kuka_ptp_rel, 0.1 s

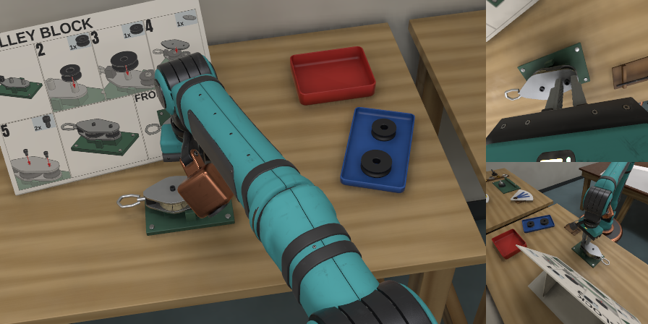R joints 48 11 91 0 78 -156, 534 -528 917, 0 0 -100, -95 -31 0, 16. Base. Camera 154 231 1877, 25 -63 -74, -95 -30 -6

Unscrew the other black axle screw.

PTP_REL {A1 0.04, A2 -0.08, A3 -0.17, A4 -0.03, A5 0.30, A6 11.87}
